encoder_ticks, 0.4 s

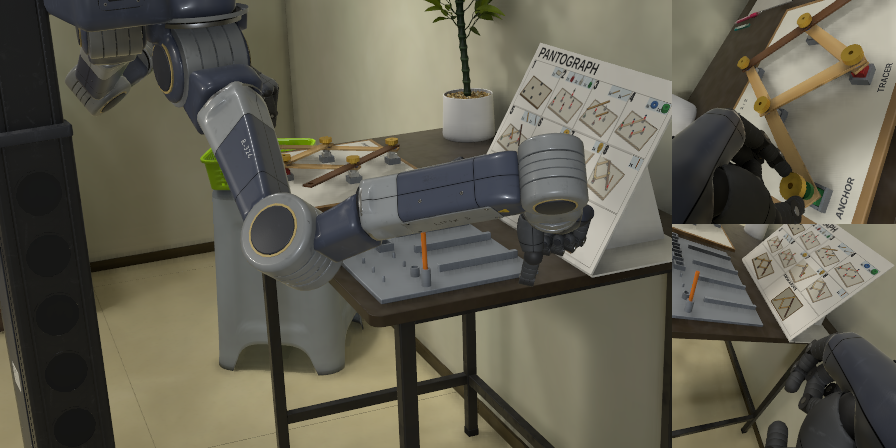R joints 87 59 -44 58 93 -109 -73, 359 -522 134, 6 30 -95, 70 67 26, 16, tips 18 25 107, 17 68 108, 6 43 74, -10 40 66, -22 39 60. L joints 80 63 -60 58 89 -89 -77, 439 522 78, 2 -1 -100, -68 73 -3, 9, tips 14 -31 124, 15 -65 125, 6 -45 63, -10 -43 56, -22 -42 51. Torso joints 503. Base. Camera -366 -1539 629, 40 86 -33, 90 -44 -6
3034,2723,1550,2708,3108,805,1213,16,18,25,107,17,68,108,6,43,74,-10,40,66,-22,39,60,2959,2766,1368,2705,3058,1030,1167,9,14,-31,124,15,-65,125,6,-45,63,-10,-43,56,-22,-42,51,503,0,0,2048

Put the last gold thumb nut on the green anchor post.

3034,2723,1550,2708,3108,805,1213,16,18,25,107,17,68,108,6,43,74,-10,40,65,-21,39,60,2958,2760,1367,2700,3054,1035,1160,0,16,-43,120,18,-52,121,6,-45,63,-11,-43,56,-21,-41,51,503,0,0,2048
